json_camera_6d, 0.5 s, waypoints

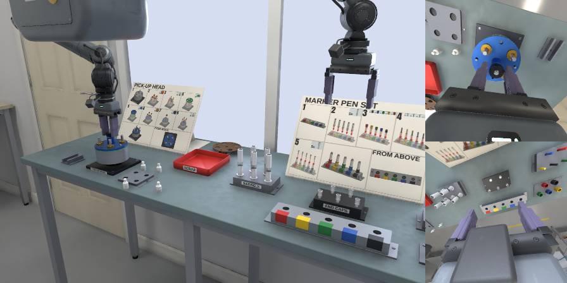R 354 -105 854, 2 95 32, 79 18 -59, 94. L -392 -34 1250, 2 95 32, -87 -14 48, 38. Base. Camera 496, -2 -95 -32
{"right": {"position": [0.354, -0.105, 0.854], "rotation": [0.618, -0.263, 0.741, 0.786, 0.183, -0.591], "gripper": 0.094}, "left": {"position": [-0.392, -0.034, 1.250], "rotation": [-0.497, 0.285, -0.819, -0.867, -0.143, 0.476], "gripper": 0.038}, "base": [0.000, 0.000, 0.000]}

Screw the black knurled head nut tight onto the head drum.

{"right": {"position": [0.354, -0.105, 0.854], "rotation": [0.618, -0.263, 0.741, 0.786, 0.183, -0.591], "gripper": 0.094}, "left": {"position": [-0.392, -0.034, 1.250], "rotation": [-0.497, 0.285, -0.819, -0.867, -0.143, 0.476], "gripper": 0.000}, "base": [0.000, 0.000, 0.000]}
